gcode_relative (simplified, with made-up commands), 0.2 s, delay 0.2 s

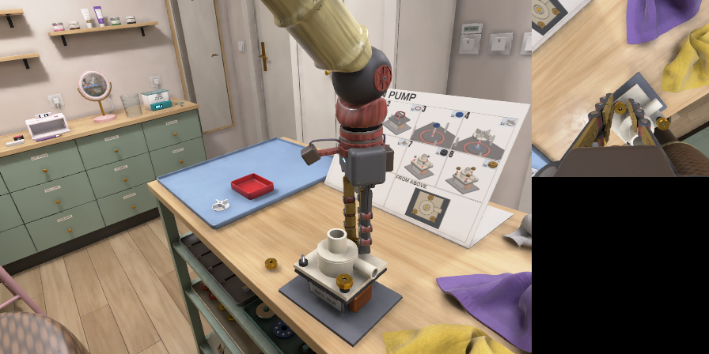R 629 -75 100, 1 0 -100, -61 -79 0, 29. Camera 209 -385 466, 54 73 -42, 77 -63 -11

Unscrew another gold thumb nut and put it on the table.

G91 G1 X2.3 Y3.1 Z0.1 A-0.3 B0.0 C20.4 S18.1
